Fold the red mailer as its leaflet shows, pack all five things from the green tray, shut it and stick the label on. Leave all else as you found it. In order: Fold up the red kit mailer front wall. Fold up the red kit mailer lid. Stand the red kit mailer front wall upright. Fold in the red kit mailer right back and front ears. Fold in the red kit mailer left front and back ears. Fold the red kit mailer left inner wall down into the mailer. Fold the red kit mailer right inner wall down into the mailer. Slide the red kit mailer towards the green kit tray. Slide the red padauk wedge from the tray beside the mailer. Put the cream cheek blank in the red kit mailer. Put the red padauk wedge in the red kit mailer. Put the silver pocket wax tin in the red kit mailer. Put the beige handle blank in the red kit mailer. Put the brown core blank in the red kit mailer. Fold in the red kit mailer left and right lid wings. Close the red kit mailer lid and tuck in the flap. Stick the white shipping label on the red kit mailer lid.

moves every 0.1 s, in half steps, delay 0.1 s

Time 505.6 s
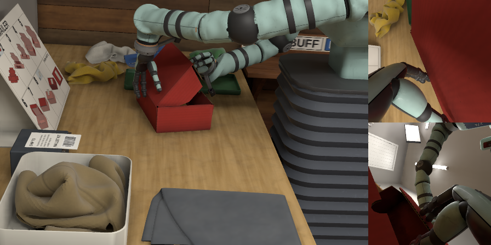C524 R517627639435500424547422459036t508499604i520548607m504548606e593623717 L489641616526589461551454428081t513510603i518420606m503410605e544579572

Rt500495499 Li501502501
Rt499495499 Li501503501
Rt499496499m500499500
hold
hold
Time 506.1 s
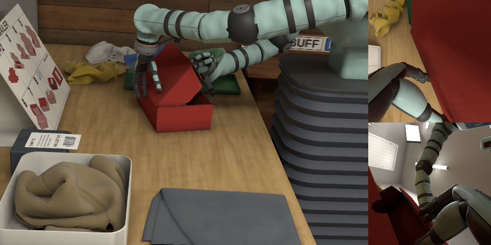C524 R517627639435501424547422459046t507490603i521548607m504548606e593623717 L489641616526589461551454428081t513510603i517420606m503410605e544579572

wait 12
Li501502500
hold
hold
hold
hold
Li502503501
hold
hold
hold
hold
hold
hold
hold
hold
hold
hold
hold
Li501502500
hold
hold
R501496498501500496500
R502496497502500491500 L506496499502500501500
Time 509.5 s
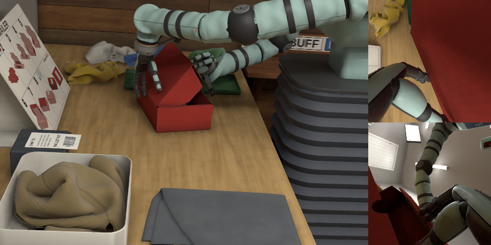C524 R517627639435501424546422459047t507488602i521548607m504548607e593623717 L489641616526589461551454428081t513510603i517420606m503410605e544579572

R502496497503502490500 L506496499502498501500i501503501
R504496498501502488500
R504496498501500486500i500501500m500499500 L506496499501498498500
R504498498502500484500i500501500m500499500 L506496499501496498500
R504498498504502485500m500499500 L506498499500496500500i502504501
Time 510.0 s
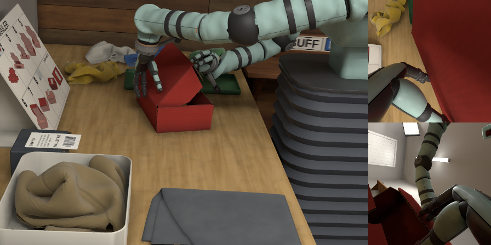C524 R517627639435510425537417458047t507488602i520547607m504549607e595623719 L489641616526589462553454429081t513510603i517420606m503410605e544579571

R504498498503502482500m500499500 L506498499500496500500
R502496497502500481500m500499500 L504496501500496500500i502503500
R502496497504500481500i500499500m500499500 L504498501501496498500i502502500
R504498498504502481500 L506498499501496498500
R504498498503502480500 L507496500500496500500i501501500
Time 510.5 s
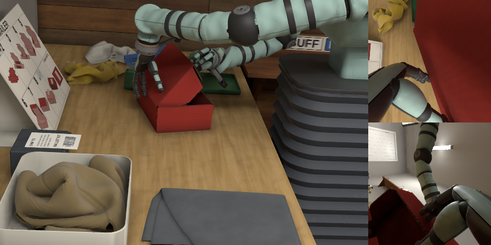C524 R518627639436522426523414455048t507488602i520548607m504549607e596621722 L489641616528589463556454431081t513510603i518421606m503410605e545579572

R504498498502500477500m500499500 L507496500500496500500i501501500
R506498499504500478500 L507498500501496498500
R507498498503502480500m500499500 L506498499501496498500
R505498496503502480500m500499500 L504496501500496500500
R504500498504502478500m500501500 L506496502500496500500
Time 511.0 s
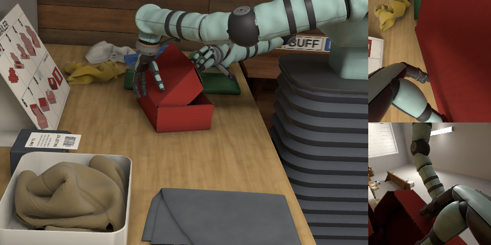C524 R519627639442537428503412452047t507488602i520547607m504549607e597619727 L490641616530589465559453434081t513510603i517420606m503410605e545579571

R506500499503500480500m500501500 L506498502500496500500i502502501
R506500499503500480500m500501500 L506498499503496500500i502503501
R504500498503502480500m500499500 L506498499503496500500
R504502498503502482500 L507498500502496501500
R506504499503500482500 L507498500502496501500
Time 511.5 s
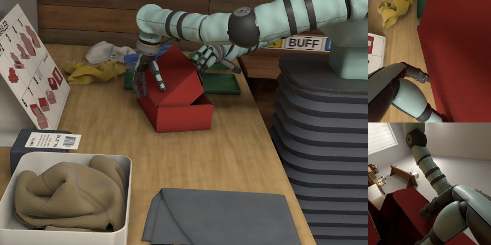C524 R521628640449550430485415450048t507488602i520547607m504550607e595615732 L490641617531589466562454437081t513511603i517420606m503410605e545580570

R506504499503500482500
R503504500502500484500m500501500 L504498501502498501500
R503504500502500487500 L504498501502498501500
R503504500501502488500 L506498499502498501500i502502500
R506504499501502488500 L506496499502498501500i502501500
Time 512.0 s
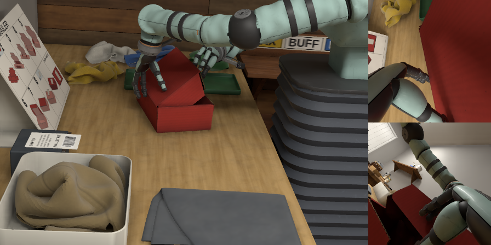C524 R522630640457558431472419448047t507488602i520547607m504549607e592611735 L491641617531590468565456438081t513511603i517421606m503410605e545580569

R506504499503500490500 L506496499503498500500i502500500
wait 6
Li501501500
hold
hold
hold
Li501502500
Li501502501
hold
Li501503501
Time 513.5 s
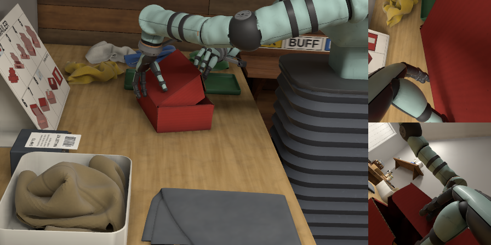C524 R523631640460562432467421448047t507488602i520547607m504549606e591610737 L491641617531590470566456439081t513510603i517420606m503410605e545581568

hold
Li501502500
L504498501
hold
Li502502501
Li502503501
Li502502500
Li502500500
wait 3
Li502500500
hold
Li501499499
hold
hold
Rm500501500
Rm500501500
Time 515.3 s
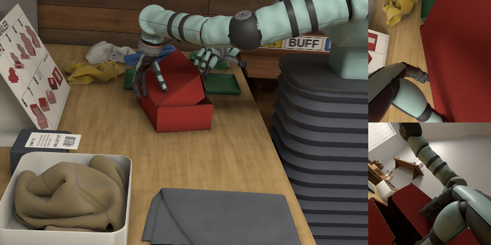C524 R523631640460562432467421448047t507488602i520547607m504549606e591610737 L491641617531590470566456439081t513510603i517419605m503410605e545581568

Rm500500501 Li502501501
Rm500500501 Li501502501
Li501503501
Rm500501500 Li501503501
R501502498 L504496501502500501500
R501504498499500502500 L506496499502498501500
R503504500 L506498499503498502500
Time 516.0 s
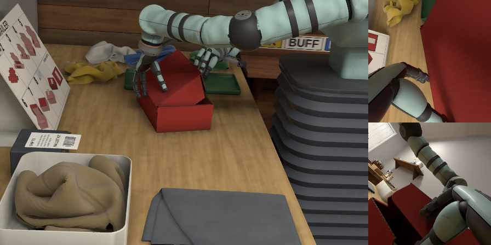C524 R523632640460562432467421448047t507488602i520547607m504548606e591610737 L491641617531590470566457439081t513510603i517420606m503410605e545581568

R503506500499500502500m500500501 L506498499503498502500
R504506498m500499500 L506498499503496502500i502502500
R506506499499500502500m500500501 L504498501503496502500
R506508499m500501500 L504498501503496502500i502501500
R503510500499500502500m500501500 L506498499503496502500i502502501
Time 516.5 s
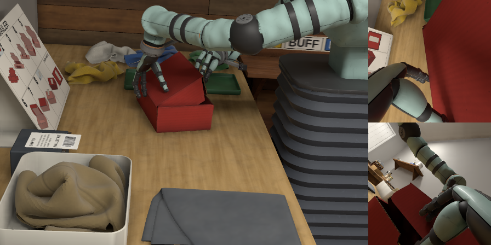C524 R523633640460560431468420449046t507488602i520547607m505547606e593612736 L491641617530592473569460440081t513510603i517420606m503410605e546583565

R503508500497500500500 L506498499505496504500i502503501
R504508501497500500500 L506500499504496505500i502502500
R506510499499500502500 L507500500504496505500i501501500
R504510501499500502500 Li501500500
R504508501499500502500 L507500500503498502500i501501500
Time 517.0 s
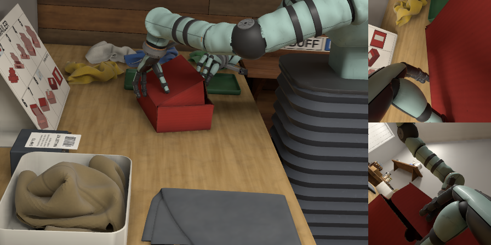C524 R524637641459559430469419450046t507488602i520547607m505547605e596614734 L492642617527593477574464442081t512511603i518420606m503410605e547585562

R504508498499500502500 L506500499505496504500
R504508498499500502500 L506498499503496502500
R503506500497500500500m500501501 L506498499503496502500i501502501
R503504500 L506498499503496502500
R502504497499500502500 L506498499t502500500
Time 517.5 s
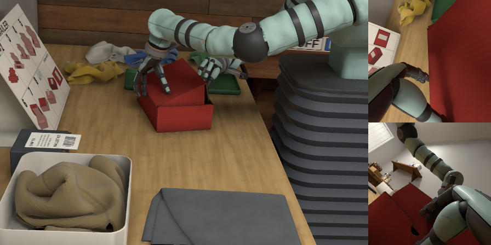C524 R525639641459557429470418452046t507488602i520547607m505547605e598615733 L492642617526594480576467444081t512511603i518420606m503410605e548586560

R501504498 L506500499502498501500i501501500
R501504498 Li501500499
R501500498 L506498499502500501500
Lt503500500i501501500
Li501503501
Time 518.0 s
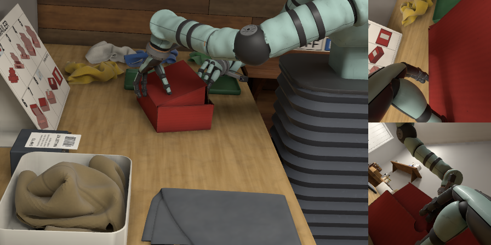C524 R525641641458556428470417452046t507488602i520547607m505546605e599616732 L492642617525595482578469445081t512511603i518418605m503410605e549587559

hold
Li500504501
hold
hold
Lt502499500
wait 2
Lt503498500
Lt503498500
Lt504497500
Lt504496501i501504501
hold
Lt503496501i501503501
L504500501500498503500t502496501
Lt501496501
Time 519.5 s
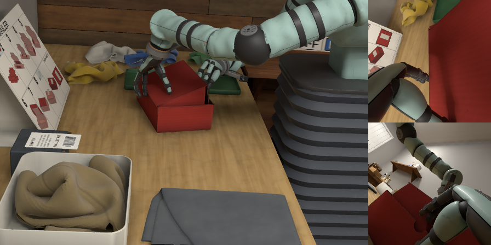C524 R525641641458556428470417452046t507488602i520547607m505546605e599616732 L493642617525595482578469445081t514509603i517419606m503410605e549587559

L503500500503498502500i501502500e507514500
L503502500503498502500
R503496500 L504502501502498504500i501501500e510518500
R506494499503500500500 L504502501504498505500
R507492500504500498500 L504502501504496505500t501496500e514522498
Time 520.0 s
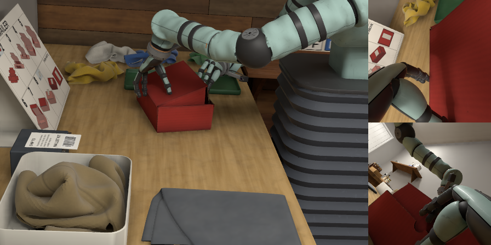C524 R526641641458556428470417452045t507488602i520547607m505545605e599616732 L493642618524596483579471446081t513509603i518419606m503410605e550589559

R508492503504500498500 L503504500504496505500
R510488503504500498500 L504504501504498505500e514524498
R510486503505500496500 L506504499504498508500
R510484503505500496500 L506504499504496508500e517526498
R510480503505500496500 L504504498504496505500t503497501
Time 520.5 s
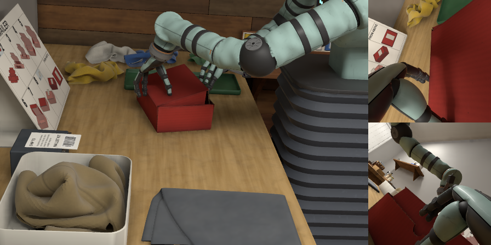C524 R528639642460560431468420449047t507488602i520547607m505548606e598614735 L493642618520597486581476447081t512508603i518419606m503410605e552594558

R510480503505500496500 L503504500504496505500i500501500e514520501
R509480502504500498500 L501504498504498505500
R509482502504500498500 Li500497499
R512482501505498496500 L501502498503500502500i500493498
R510482500505498496500 L500504497503498502500t503497500i500492498
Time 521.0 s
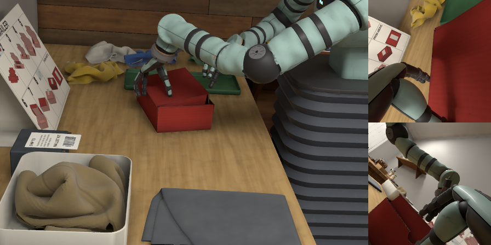C524 R530634643461564434465424446047t507488602i520547607m505548606e597609740 L493643618517598489583479449081t513508603i518419606m503410605e555597558

R508484499504500498500 L500504497503498502500
R506486499504500498500
R503488500504500498500 L501502498502500504500i500499500
R503490500504500498500 L500502497
R501492498504500498500 L500504497503498502500
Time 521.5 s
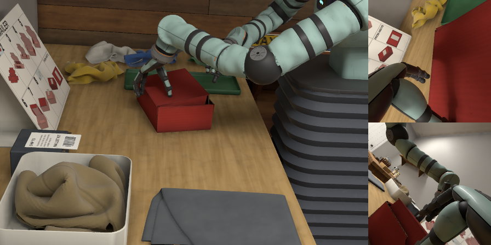C524 R532631643463568437464427442047t507488602i520547607m505548606e594605743 L492643617517598490584481448081t514509602i518411604m503410605e555598558

L500504497505498504500t500497500
R501496498503500500500 L500504497
L500502497
Lt499496501
Lt498496501
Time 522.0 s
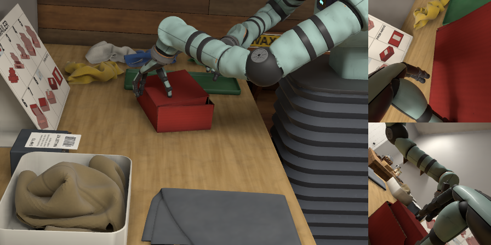C524 R532630643464570439463429440047t507488602i520547607m505548606e592603744 L492643617516598492584482449081t516509602i518411604m503410605e556598557

Lt497496501
hold
hold
Lt496496500
hold
hold
hold
Lt496496500
hold
hold
Lt497497501
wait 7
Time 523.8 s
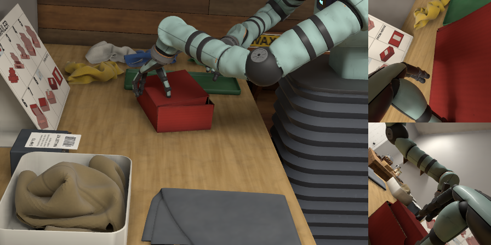C524 R532630643464570439463429440047t507488602i520547607m505548606e592603744 L492643617516598492584482449081t513508602i518411604m503410605e556598557

hold
hold
hold
Lt498497500
hold
hold
hold
hold
hold
hold
hold
hold
hold
hold
hold
hold
hold
Lt499497500
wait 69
Lt499498500
hold
Lt499498501
Rt502503501i499499500m499499500
R497498498505500496500t506511502i497494498m499494499
R488496496510500493500
R482496494513500492500t504508501
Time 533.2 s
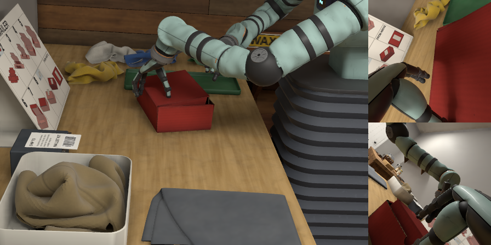C524 R531630643465573440462431438036t510495604i518544606m504544605e591602744 L492643617516598492584482449081t513508603i518411604m503410605e556598557

R482496494516500492500t501506500i500499500 Lt500497500
R484494495517498490500t500506500
R482494497516498489500t500507500
R482494497514500491500t500508500
R482494497516500492500t500509500e444448491 L501502498
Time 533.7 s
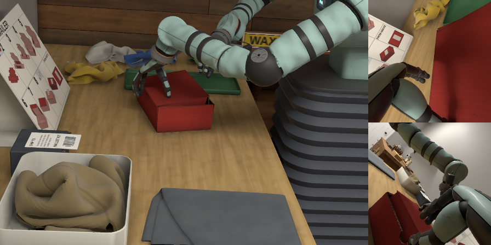C524 R526630642472582450457443430025t513505604i518542605m504542605e576591745 L492643617516598492584482449081t514508602i518411604m503410605e556598557

R482496494516500492500t500510500
R480496493516500489500t500510500
R480498493516500489500t500509500
R480498493516500492500t500508500
R479500492516500492500t500507500
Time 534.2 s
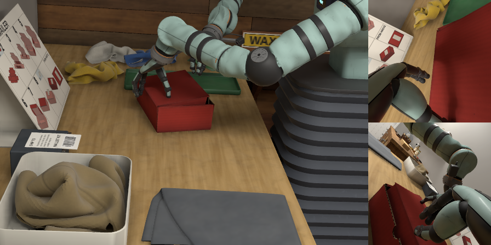C524 R521630641479590463452457423011t513518604i518542605m504542605e562579741 L492643617516598492584482449081t514508602i518411604m503410605e556598557

R476502492517500490500t500507500
R482504494513500492500t500506500
R494506495t500506500
R500508497t500506500
R500508500t500505500
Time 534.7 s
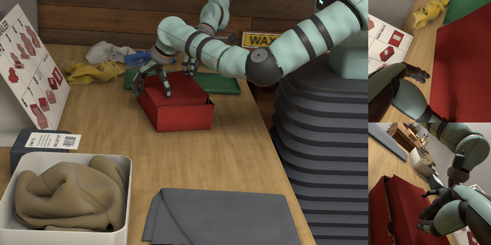C524 R516632640485595473450469419000t513529604i518542605m504542605e553570735 L492643617516598492584482449081t514508602i518411604m503410605e556598557

R501508498t500505500 L503500500t499498500
R502510497t500505500 L503498500499500502500
R501510498t500503499i500498499 L501494498497502500500
R503508500t501510496i499493497m500497499 L498488499497506498500
R503510500t502516493i498488495m500494498 L497484498496508495500t500501501
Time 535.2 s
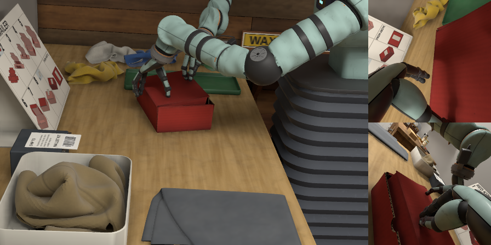C524 R516635640485595473450469419000t513534604i518542605m504542605e553573735 L492643617516598490583481448081t513506602i518411604m503410605e556598558

R501510498t502519492i498486494m500494497 L497484498496508495500t500503501
R501510498t503518492 L496484499496506495500t500503501
R503510500 L497486498496506492500
R503510500t504516493 L497486498495506494500t500502500
R501510498t504515493i498489495 L497486498496506495500t500501500
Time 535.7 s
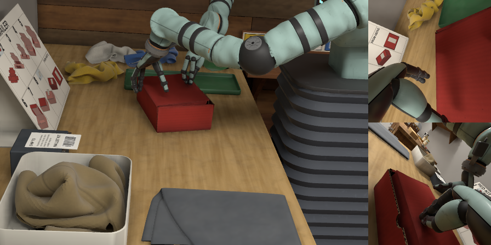C524 R516638640485595473450469419000t511537603i518540605m503540604e554575734 L490639617521597485578474443081t513510603i518411604m503410605e552593560

R501510498t503514494i498490495 L497484498496508495500
R501510498t503511496i498493497m501497499 L497484498496508495500
R501506498t503511495m501497498 L497488498496506495500
L498490499498504496500
R504500498t503510496
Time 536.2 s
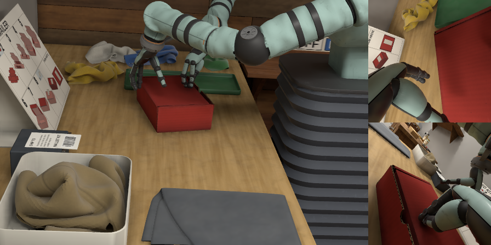C524 R516641640485595473450469419000t511539603i519537604m503540604e555578734 L489636616525595481573468440081t513511603i518411604m503410605e549588562

Rt503512495i498493497m501495498
Rt504513494
Rt504512495
Rt503511495i498494497
Rm500495497
Rt504513494i499492496m500494497
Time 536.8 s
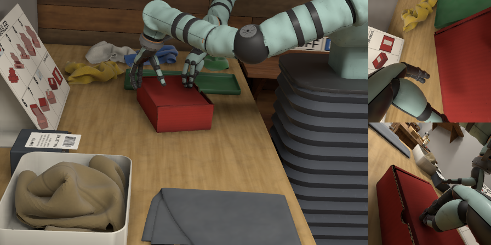C524 R516641640485595473450469419000t510540602i516537604m504541605e555578734 L489636616525595480573468439081t513511603i518411604m503410605e548587563

R501498498t505515493i500491495 L502496497498500499500t500498500i500504501m500503500
R501490498 L501490488494510501500t500493501i500511501m500508500
R501480498i499492496 L500482480489522504500t500488501i500515501m500513500
R498468499500498500500t504513494i498493497 L499478474485528506500t500485501i500512500m500513500e486468485
R496460502500496500500 L502478471484528505500t500487500i500512500m500513500
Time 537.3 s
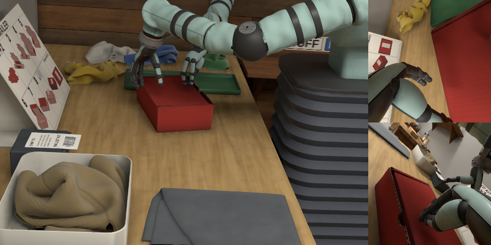C524 R516638640485595473450469419000t511541602i518536603m502541605e554577734 L488634613521594472567465434067t513501604i518424605m503420605e548585562

R485466506500490500500t503507497i498496498m501496498 L501476468484528505500t500488500i500512500m500512500
R474476511500484500500 L500476470484528505500t500489500i500505500m500511500
R466484515500482500500i499496498 L500476470484528505500t500495500i500504500m500505500
R464490518500482500500t505513494i499492496m501494497 L500478470484528505500t500497500m500504500e490464483
R464492518500482500500t505514494 L500478470484528505500m500501500
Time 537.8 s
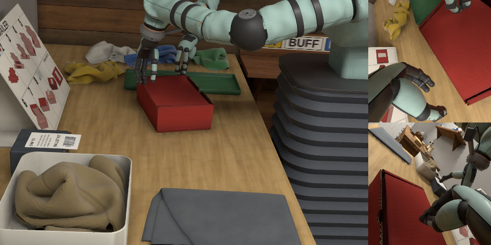C524 R509632643488595471461469413000t510540602i517536603m503542605e549562732 L487628605506589454549457424038t513486605i518436605m503436605e545578556

R464492518500480500500t504509496i499496498m501495497 L500480470484528505500t500493499i500506499m500503500
R461492518500480500500t504508497 L500486470484526505500t500500499i500501500m500500501
R461492518502482501500 L498490469484526505500t500499500
R462494517503482500500t504510496 L497494468484528505500t500502500
R464494515501480498500t505514493i499493496m501493496 L495496466484528505500
